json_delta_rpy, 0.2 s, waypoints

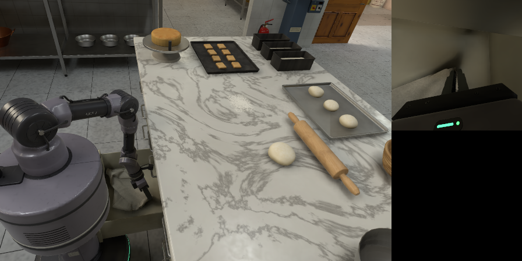R 170 -339 368, -24 -32 -92, -93 -20 31, 8. Camera -628 -283 1533, 72 -24 -65, -25 -97 9

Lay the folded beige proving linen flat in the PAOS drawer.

{"arm": {"position": {"x": -21.6, "y": -15.9, "z": -6.2}, "rotation": {"roll": -4.3, "pitch": -2.4, "yaw": -7.9}}}
